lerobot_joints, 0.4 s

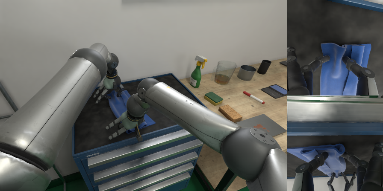R joints 80 -22 -84 52 -66 -22 16, 548 305 980, 28 35 -90, -77 64 1, 28, tips 0 -27 143, 23 99 132, 0 19 143, -23 99 132. L joints 99 12 134 38 54 40 -12, 705 500 981, 9 13 -99, 78 -63 -1, 32, tips 0 28 143, 23 -99 132, 0 -21 144, -23 -99 132. Torso joints 791. Camera 134 39 1532, 72 34 -61, 43 -90 0
{"right_j1.pos": 80.0, "right_j2.pos": -22.1, "right_j3.pos": -83.8, "right_j4.pos": 52.3, "right_j5.pos": -65.8, "right_j6.pos": -22.2, "right_j7.pos": 15.6, "right_grip.pos": 22, "right_thumb_x.pos": 0.0, "right_thumb_y.pos": -27.0, "right_thumb_z.pos": 143.2, "right_index_x.pos": 23.0, "right_index_y.pos": 99.4, "right_index_z.pos": 132.1, "right_middle_x.pos": 0.0, "right_middle_y.pos": 18.8, "right_middle_z.pos": 143.4, "right_ring_x.pos": -23.0, "right_ring_y.pos": 99.3, "right_ring_z.pos": 132.2, "left_j1.pos": 99.3, "left_j2.pos": 11.8, "left_j3.pos": 133.5, "left_j4.pos": 38.2, "left_j5.pos": 54.1, "left_j6.pos": 39.9, "left_j7.pos": -12.0, "left_grip.pos": 25, "left_thumb_x.pos": 0.0, "left_thumb_y.pos": 28.3, "left_thumb_z.pos": 143.5, "left_index_x.pos": 23.0, "left_index_y.pos": -99.5, "left_index_z.pos": 131.9, "left_middle_x.pos": 0.0, "left_middle_y.pos": -21.4, "left_middle_z.pos": 144.0, "left_ring_x.pos": -23.0, "left_ring_y.pos": -98.6, "left_ring_z.pos": 132.3, "t1.pos": 791.4}

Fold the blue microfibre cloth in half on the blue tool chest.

{"right_j1.pos": 79.8, "right_j2.pos": -22.1, "right_j3.pos": -83.9, "right_j4.pos": 51.8, "right_j5.pos": -65.5, "right_j6.pos": -21.9, "right_j7.pos": 15.2, "right_grip.pos": 10, "right_thumb_x.pos": 0.0, "right_thumb_y.pos": -19.2, "right_thumb_z.pos": 142.3, "right_index_x.pos": 23.0, "right_index_y.pos": 95.8, "right_index_z.pos": 134.8, "right_middle_x.pos": 0.0, "right_middle_y.pos": 9.6, "right_middle_z.pos": 142.4, "right_ring_x.pos": -23.0, "right_ring_y.pos": 94.5, "right_ring_z.pos": 136.0, "left_j1.pos": 99.0, "left_j2.pos": 12.1, "left_j3.pos": 133.8, "left_j4.pos": 37.9, "left_j5.pos": 54.0, "left_j6.pos": 40.1, "left_j7.pos": -12.0, "left_grip.pos": 10, "left_thumb_x.pos": 0.0, "left_thumb_y.pos": 18.0, "left_thumb_z.pos": 142.8, "left_index_x.pos": 23.0, "left_index_y.pos": -88.8, "left_index_z.pos": 139.9, "left_middle_x.pos": 0.0, "left_middle_y.pos": -13.6, "left_middle_z.pos": 143.8, "left_ring_x.pos": -23.0, "left_ring_y.pos": -88.8, "left_ring_z.pos": 139.8, "t1.pos": 791.2}
